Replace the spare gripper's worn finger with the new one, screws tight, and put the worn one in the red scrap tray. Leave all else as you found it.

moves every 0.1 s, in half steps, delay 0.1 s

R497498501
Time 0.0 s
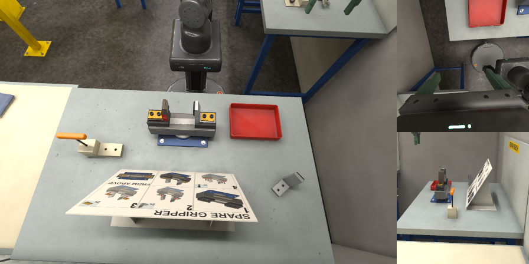C567 R602595389500600500400500502110e523521435

R485500495500502500500
R466504487500508500496
R437508474500514500500
R409512464500520500493
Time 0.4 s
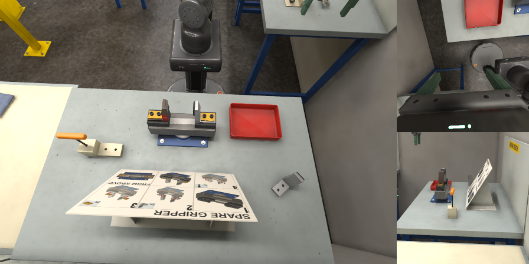C567 R597596387500600500400500506110e521521436

R394514457500524500500
R391516454500524500497
R392518452500524500500
R391520454500524500497
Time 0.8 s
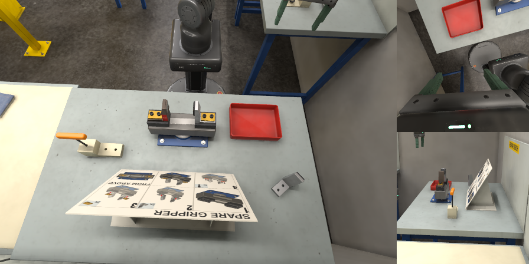C567 R575599378500600501403500523100e509519438

R391520456499524502500
R391516454497526501497
R392514452499526502500
R391516454499524502497
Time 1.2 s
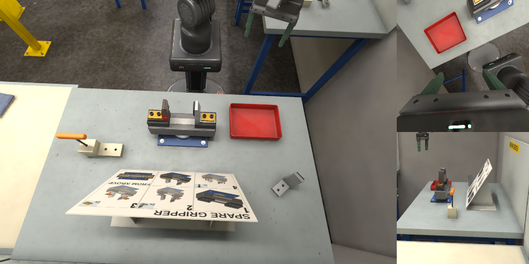C567 R551603368501600500409501542094e503519443

R392518452499524502500
R390518451499524502497
R390520451499524502500
R391522449499524502497
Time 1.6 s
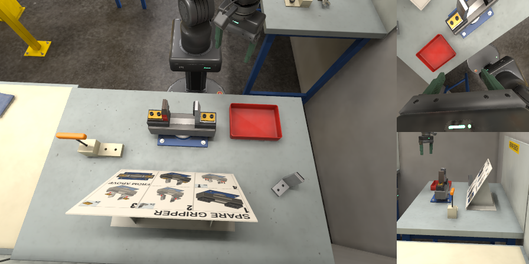C567 R527607358501600501418501558088e503519443

R393520450498526504500
R397518452498526504497
R396516454499524502500
R392516452499524502497
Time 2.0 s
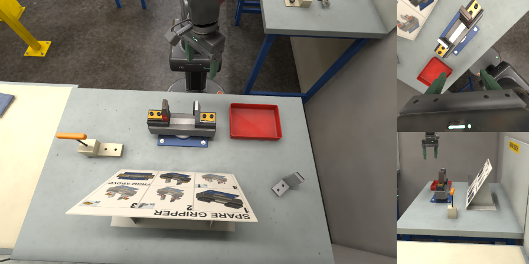C567 R504612348501600500431500572082e505519435

R390516453499524502500
R394516453499524502497
R394516453499526502500
R392516452499526502497
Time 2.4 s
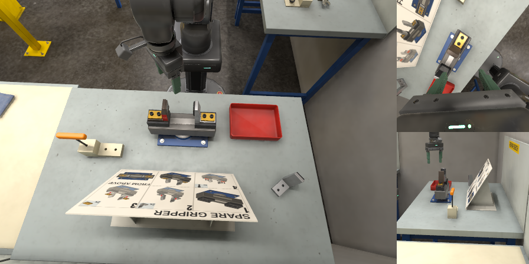C567 R480615338501600500446500584076e502521422

R393518450499524502500
R394520448499524502497
R394518448499524502500
R393516450499524502497
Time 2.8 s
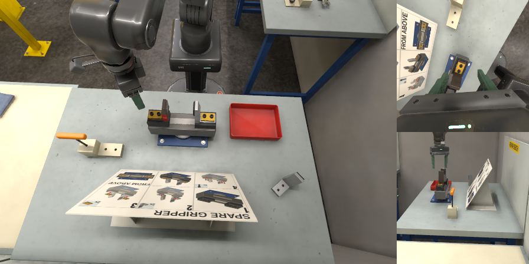C567 R456620327501600500463500593070e495525407

R394516453499524502500
R393518455499526502497
R393518455499526502500
R393518455500524500497
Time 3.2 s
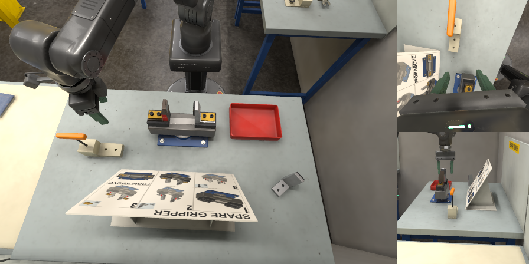C567 R432623317500600500481500598064e483534392

R395520456499524502500
R401524458499522502500
R420526464499518502500
R442526474499514502500
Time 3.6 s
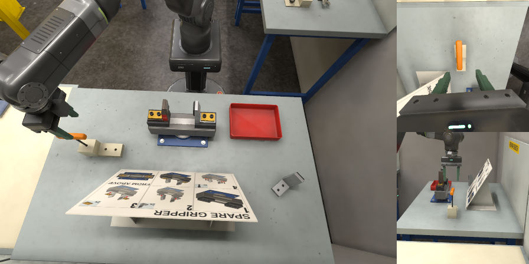C567 R410629307501600500498500600061e468547378

R465520485499510502500
R486512496499504502503
R499504502
hold
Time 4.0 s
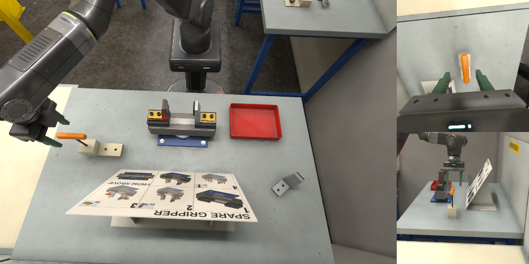C567 R403633304500600500504500600061e462555373

hold
R502498501500500500496
hold
hold
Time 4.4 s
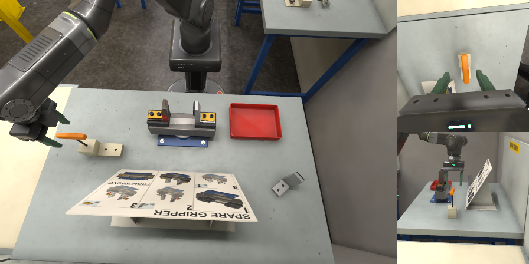C567 R403633304500600500504500600064e462555373

R501498503500500500506
hold
R503502503500500500492
R507520510
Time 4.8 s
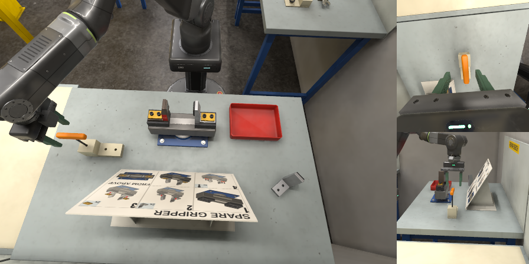C567 R402633304500600500504500600052e462555373

R507544514498500499490
R506572511
R506588507500500500494
R505588502
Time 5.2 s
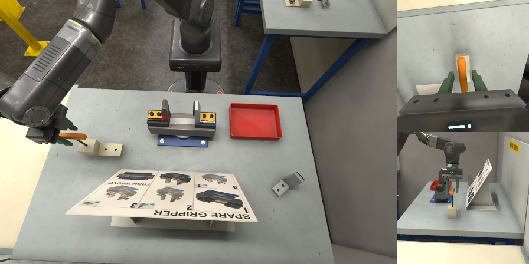C567 R403645306501600500504500600036e462556372

R503572503
R502546505
R501520503
R501508503
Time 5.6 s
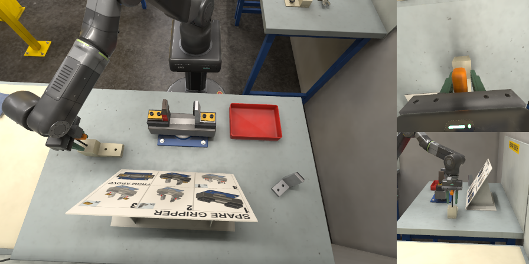C567 R404659306500600500504500600036e460561369

hold
hold
R503502503500500500464
hold
hold
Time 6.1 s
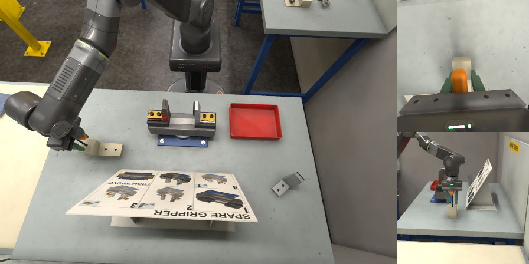C567 R404660306500600500504500600036e460561369

hold
hold
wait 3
R503484503
R502462505
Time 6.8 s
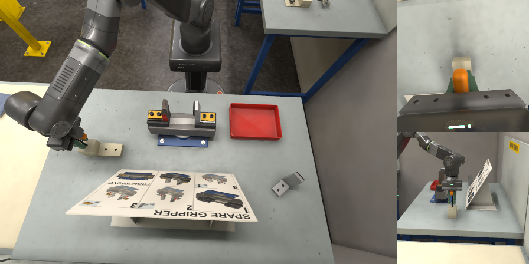C567 R404660306500600500504500600017e460561369

R502430505
R502406505
R500392504
R504388502
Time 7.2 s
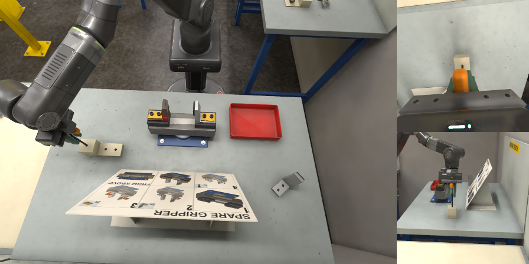C567 R404647307500600500504500600017e462556372

R516398503500506500500
R533412510500514500500
R559436520500526500500
R582458528500538500500
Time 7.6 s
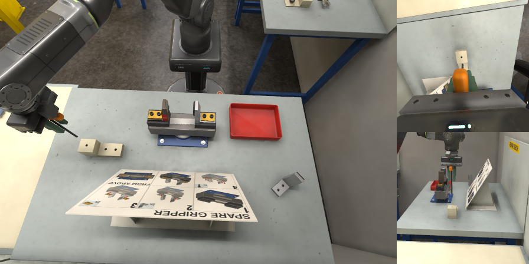C567 R407625308500600500510500600017e466549378

R601472534500546500500
R610480538500550500500
R613482537500552500500
R611482536501554498500
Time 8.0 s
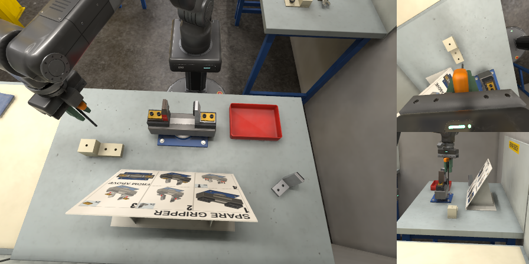C567 R427618314500600500542501591017e479537389

R613484537501554498500
R614488540500552500500
R606496538500548500500
R589506531501542498500
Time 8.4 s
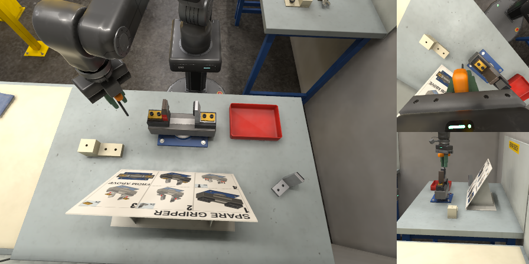C567 R452615322499600500574501567017e492528401

R565518522501530498500
R539526515500518500500
R518522508500508500500
R505514502
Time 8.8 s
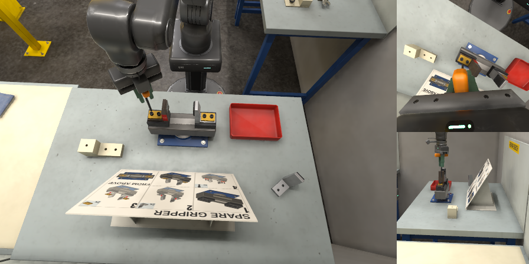C567 R467619327499600500588500547017e497525407

hold
hold
hold
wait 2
R500498504
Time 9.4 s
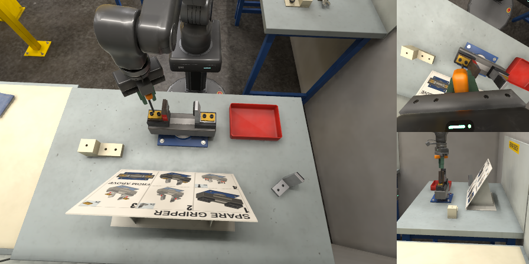C567 R468621327500600500588500547017e497525407

hold
hold
hold
R490504507
R482510512
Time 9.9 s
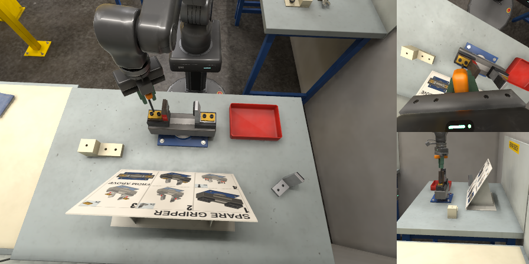C567 R468621327500600500588500547017e497525407

R484512511
R494510508
R499508506
R500504504
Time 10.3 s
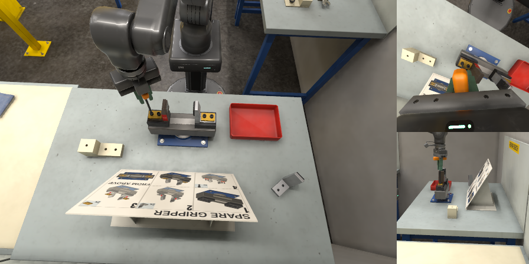C567 R465623329500600500588500547017e496525407

hold
hold
R501500498
R500504496
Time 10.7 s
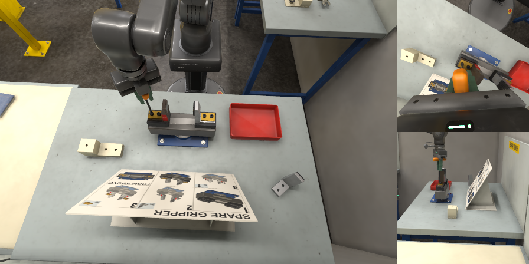C567 R465624329500600500588500547017e496525407

R501510498
R501512503
R500508504
hold
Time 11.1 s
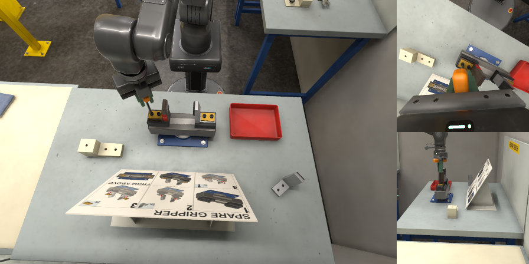C567 R465627329500600500588500547017e496526405

hold
R501498503500450500500
R501498503500402500500
R500498504500386500500
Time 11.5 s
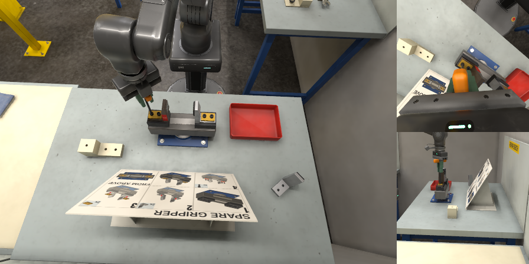C567 R465627329500600500573500568017e496526405

R500498504500382500500
R500498504502382501500
R501498503502384501500
R501498503503384499500
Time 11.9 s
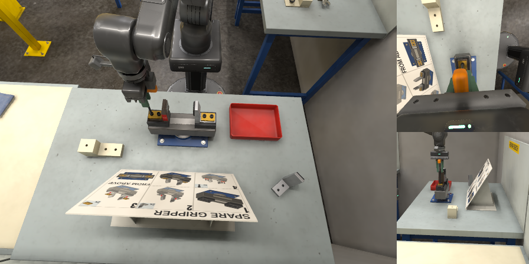C567 R464627329500600499493501600017e496526406

R501498503503382499500
R500500504500382500500
R500500504500384500500
R500500504503384499500
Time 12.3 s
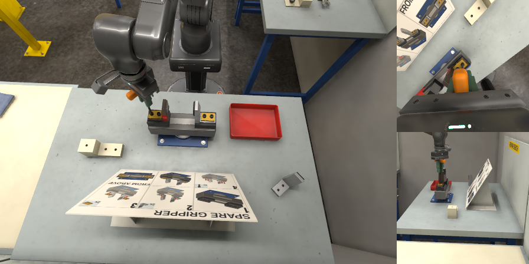C567 R464627328500600499418500557017e496526405

R501500503503382499500
R501500503502382501500
R501500503502384501500
R501500503502384501500
